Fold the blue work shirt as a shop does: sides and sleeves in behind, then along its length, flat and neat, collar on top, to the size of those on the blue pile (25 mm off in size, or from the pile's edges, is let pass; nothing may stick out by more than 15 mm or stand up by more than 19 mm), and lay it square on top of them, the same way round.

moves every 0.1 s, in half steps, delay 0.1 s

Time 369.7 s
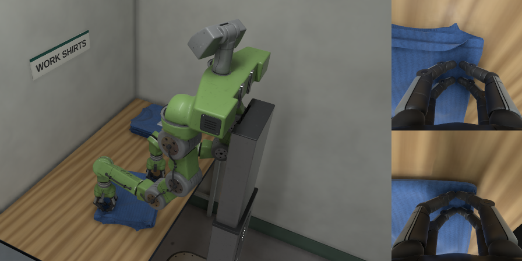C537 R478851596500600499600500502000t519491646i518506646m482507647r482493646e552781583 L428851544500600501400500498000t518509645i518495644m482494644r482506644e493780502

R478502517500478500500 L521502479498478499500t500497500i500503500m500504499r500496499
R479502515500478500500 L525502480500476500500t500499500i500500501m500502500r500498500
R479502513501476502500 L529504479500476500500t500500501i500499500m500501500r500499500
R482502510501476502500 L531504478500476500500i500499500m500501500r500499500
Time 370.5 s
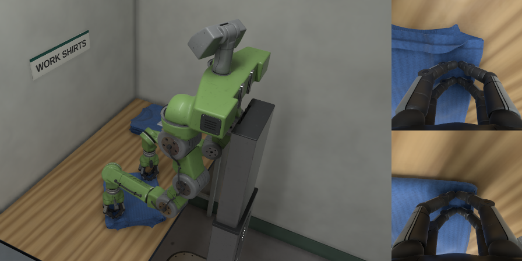C537 R469851601500600500593500537000t519491646i518506646m482507647r482493646e543781585 L439851536500600500407500464000t518509646i518494645m482493646r482507646e505781494

R485504500500478500500 L544506479499476498500i500499501r500501500
R485502498501478502500 L546506480499476498500
R487502498500476500500 L547506482499476498500
R486502496500476500500 L545506482499478498500
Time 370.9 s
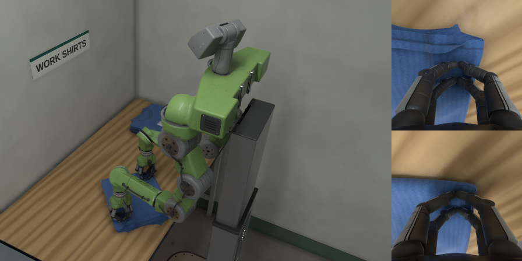C537 R466851602500600500585500552000t519491646i518506646m482507647r482493646e540781586 L448851532500600500415500448000t518509646i518495645m482493645r482507645e513781488

R486502494500478500500 L545506484499478498500i500498501m500499501
R485504492498478501500 L544506487499478498500
R485502492498478501500 L544506487499478498500
R487502491500478500500 L542506487499478498500
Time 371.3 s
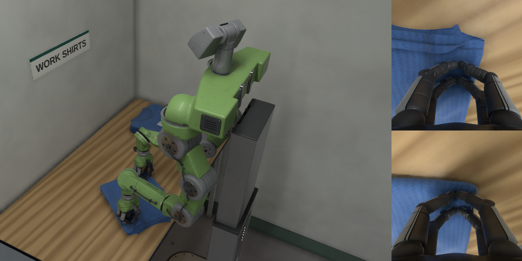C537 R462851601501600499575500566000t519491646i518506646m482507647r482493646e537781586 L457851529500600500425500434000t518509646i518495645m482493646r482507645e520780483

R486504489500480500500 L541506490500478500500
R486502489500480500500 L539504490500480500500
R486502489500480500500 L537504491501480498500
R486504488500482500500 L534506494501482498500
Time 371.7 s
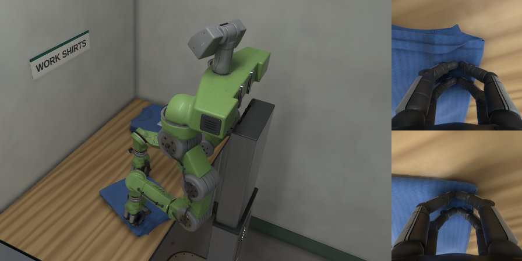C537 R459851599501600500564500577000t519491646i518506646m482507647r482493646e534780587 L465851527499600500436500423000t518509646i518495645m482493646r482507645e525778477

R486502488498484501500 L532506497499482498500
R486502489498484501500 L530504497499482498500
R486504489500484500500 L529504498499484498500
R486504489500484500500 L525506499499486498500
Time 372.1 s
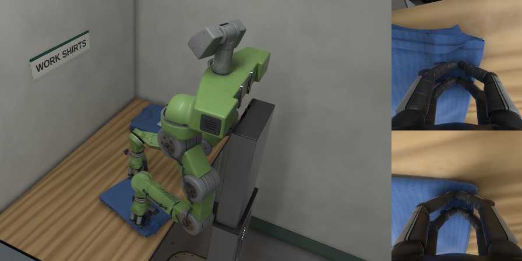C537 R456851597501600500553500585000t519491646i518506646m482507647r482493646e531780587 L471851527500600500447500415000t518509646i518495645m482493646r482507645e526777473

R486502489500486500500 L523506499499486498500
R487502491498488501500 L521504500501486498500
R487504491498488501500 L519504501501488498500
R489504491500490500500 L515504502500490500500
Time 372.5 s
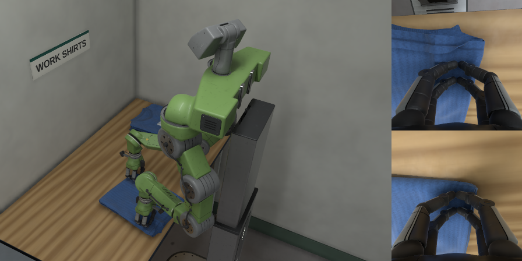C537 R453851596501600499544500590000t519491646i518506646m482507647r482493646e528779587 L475851527500600501456501410000t518509646i518495645m482493646r482507645e526776470

R492502494500494500500 L511504501500494500500
hold
hold
R502504499
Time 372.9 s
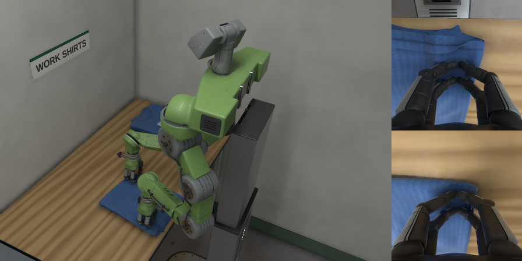C537 R451851595501600500541500591000t519491646i518506646m482507647r482493646e527779587 L477851527500600501459501409000t518509646i518495645m482493646r482507645e526776469

hold
R503502497 L506506498499498498500
R505504494500498500500 L510504497
R507504494 L513504496500498500500
R508502493500498500500 L515504495500498500500
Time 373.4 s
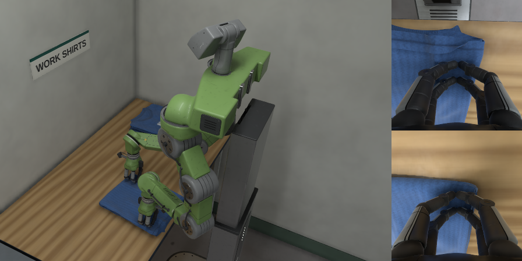C537 R452851594501600500540500592000t519491646i518506646m482507647r482493646e527779587 L478851527500600501460501408000t518509646i518494645m482493646r482507645e526776468

R510504491500496500500 L517504493499496498500
R510504491 L519506492
R512504490499498498500 L519504494500496500500
R514504490499496498500 L521504494500496500500
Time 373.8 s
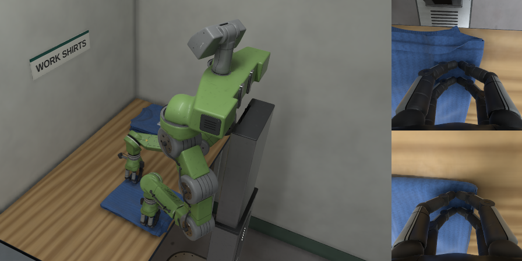C537 R453851593501600500538500593000t519491646i518506646m482507647r482493646e529779586 L481851526500600501462501407000t518509646i518494645m482493646r482507645e527775465

R514504490500496500500 L521504494499496498500
R512504490500496500500 L521504494499496498500
R514506490 L523504493500496500500
R514506490498496499500 L523504493500496500500
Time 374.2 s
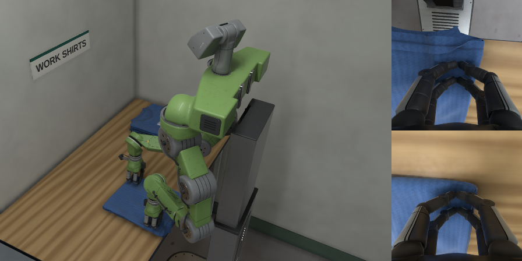C537 R455851591500600500535500594000t519491646i518506646m482507647r482493646e531780586 L485851525500600501465501406000t518509646i518494645m482493646r482507645e526774461

R513504488 L522504496499496498500
R513504488500496500500 L522504496499496498500
R512504490500496500500 L519504494499496498500
R512504492499496498500 L519504494500496500500
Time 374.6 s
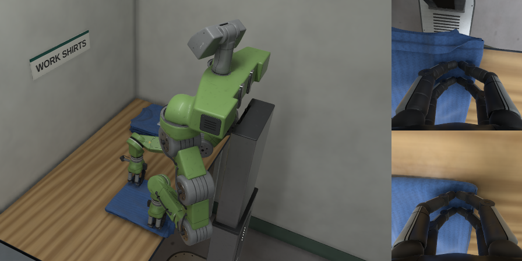C537 R457851589500600500532500595000t519491646i518506646m482507647r482493646e533780586 L489851524500600501468501405000t518509646i518494645m482493646r482507645e524773458

R512506492 L517504495
R512504490500498500500 L515504495499498498500
R510504493500498500500 L513504496499498498500
R508504493 L513504496500498500500
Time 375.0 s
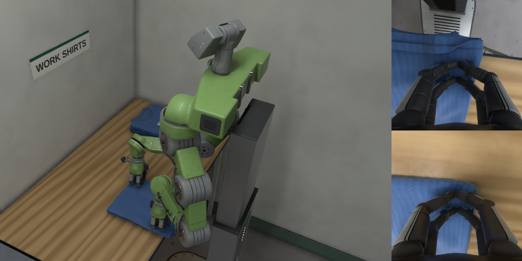C537 R458851588500600500530500595000t519491646i518506646m482507647r482493646e534780585 L491851524500600501470501405000t518509646i518494645m482493646r482507645e523772455

L510504497500498500500
L505504496
hold
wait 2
R506492498 L503490497
